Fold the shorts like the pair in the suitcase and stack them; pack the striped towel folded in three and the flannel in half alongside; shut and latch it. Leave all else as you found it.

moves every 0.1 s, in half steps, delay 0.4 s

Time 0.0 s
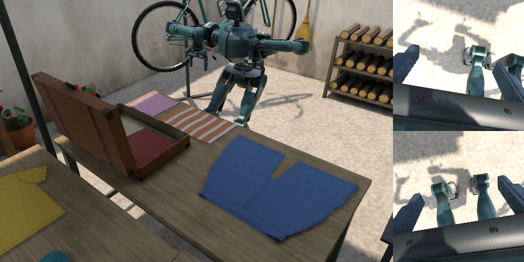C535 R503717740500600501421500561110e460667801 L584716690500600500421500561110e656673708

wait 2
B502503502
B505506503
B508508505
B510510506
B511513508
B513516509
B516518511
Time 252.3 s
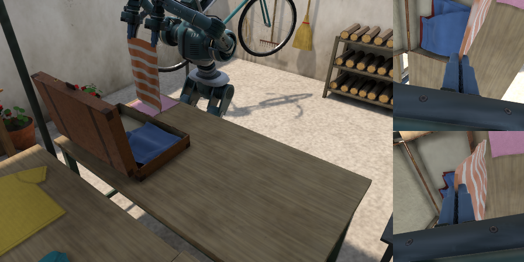C535 R411642671481596478565529570003e412600756 L446642638480596479565529571003e523618624

hold
hold
hold
hold
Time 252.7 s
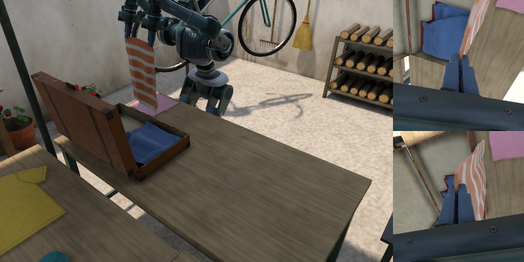C535 R409642673480596478566529569003e409600759 L443642640480596479565529570003e519618625

hold
R500500500500500500500 L500500500500500500500
hold
hold
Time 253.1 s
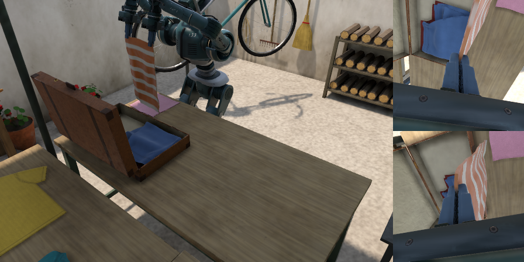C535 R409642673480596478566529569003e409600758 L443642640480596479565529570003e519618625

hold
hold
hold
hold
hold
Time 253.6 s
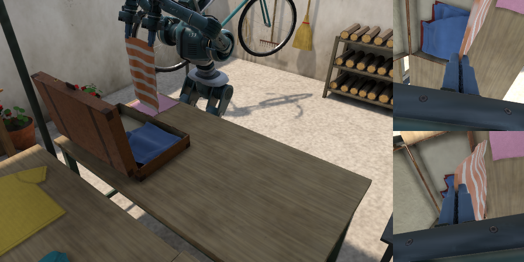C535 R409642673480596478566529569003e409600758 L443642640480596479565529570003e519618625

hold
hold
hold
hold
R496500498 L496500498
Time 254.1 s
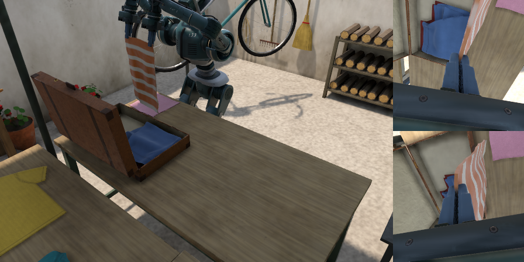C535 R409642673481596478566529570003e409600758 L443642640480596479565529570003e519618625

R491500496499500502500 L493500495497500501500e501490507
R484500493 L488500493e502486510
R480500491497500503500 L484498491497498503500e499488508
R475500487497500503500 L481500488497498503500e492492508
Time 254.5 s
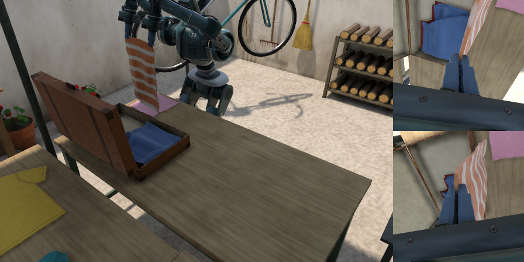C535 R409642673481596478566529570003e409600758 L443642640480596479565529570003e519618625

R472500484497498503500 L479500484497498503500
R467500481496498505500 L473500482494498504500
R461500479496498505500 L468500479494498504500
R457500475495498507500 L464500478494496504500
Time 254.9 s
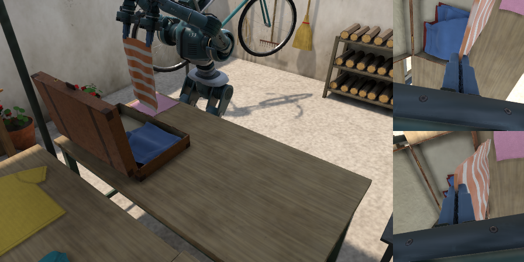C535 R406642671479595477565531569003e408600758 L440642639479595477564531570003e518616627

R452500470495498507500 L462500472493496506500
R452500470495498507500 L460502472493496506500
R452500470493496506500 L461502470493496506500
R453502468492496508500 L461504470491496505500
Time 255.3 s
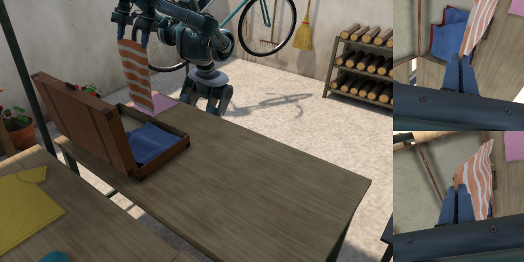C535 R399642666478594474563535570003e407602756 L433642635477594474562535570003e515616628

R453504468494498508500 L461504470491498505500e477500512
R453504468495498507500 L462504468493496506500
R455506467493498506500e497510477 L463504469493496506500
R455508467495498507500 L463508469494496504500
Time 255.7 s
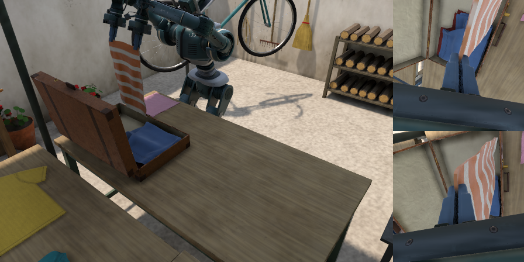C535 R389643660475592469559540570003e404605752 L425643629474592470559540570003e509617630

R455510467495498507500 L464512467494496504500
R456514466495498507500 L465514465494496504500
R458516466496498505500 L465516465494496504500
R462520468496498505500 L469520467494496504500
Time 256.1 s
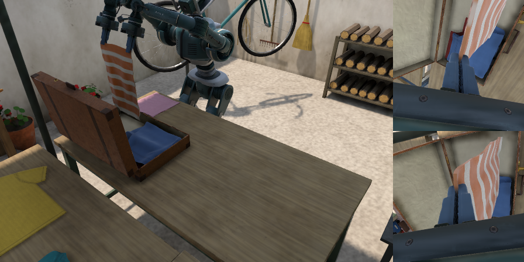C535 R380644653472589465556545569003e403608747 L416644623472589465556545569003e504618632

R462522468496498505500 L469522467
R464522471496498505500 L472524470495498502500
R469522476 L475522472
R475520478497500503500 L480522476497498501500
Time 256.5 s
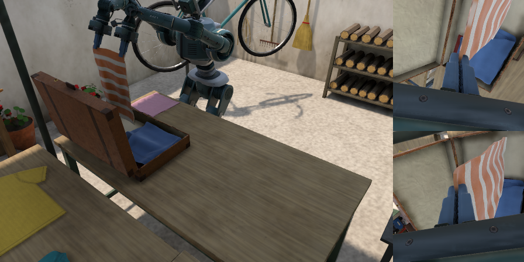C535 R371647646471588462554548569003e402612740 L409647617470587462553549569003e498621634

R478518480 L484518478
R480516485 L488518482497498501500
R483514488499500502500 L491514485
R489510491 L493512486497498501500
